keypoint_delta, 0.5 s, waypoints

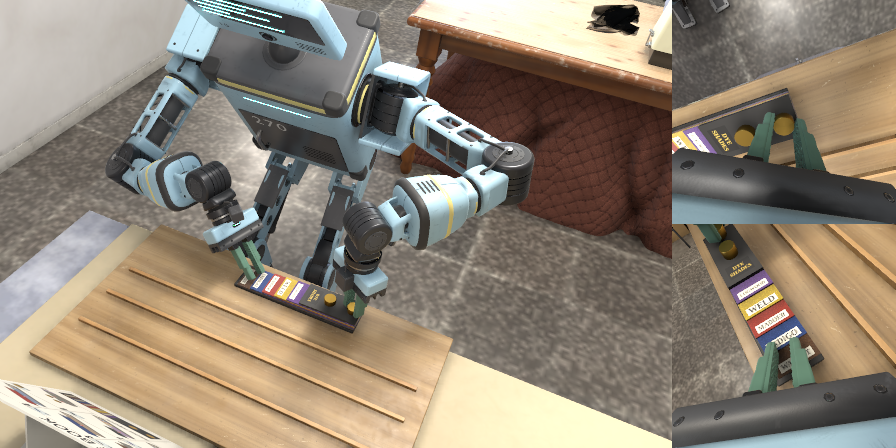R -93 933 876, 49 74 -46, -69 0 -72, 16. L 113 914 781, -1 100 0, 55 0 -83, 24. Camera 1723, 6 67 74, 100 -8 0

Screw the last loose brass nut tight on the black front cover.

R501504499501502505495502498 L500500500506500490493500510
